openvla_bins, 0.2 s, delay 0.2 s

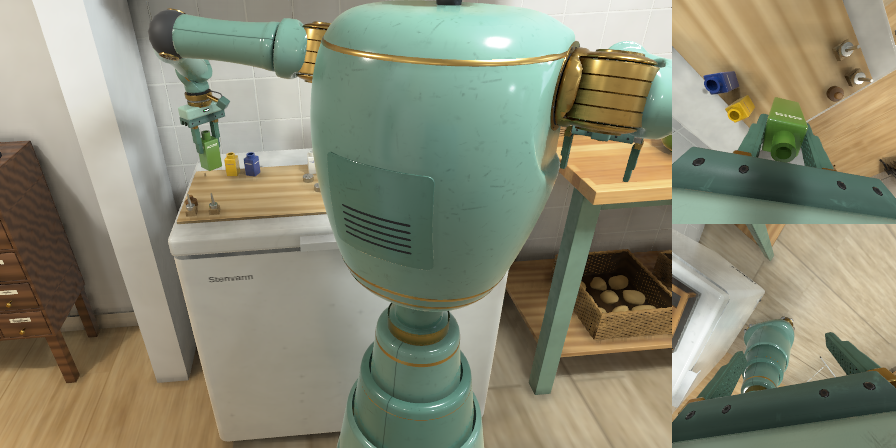R 536 -115 1048, 4 85 52, 81 28 -51, 110. L -352 -216 1397, 4 85 53, -70 40 -59, 44. Base. Camera 673, -4 -85 -52

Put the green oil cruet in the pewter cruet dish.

128 128 128 128 128 128 255 170 103 135 130 162 149 78 128 128 128
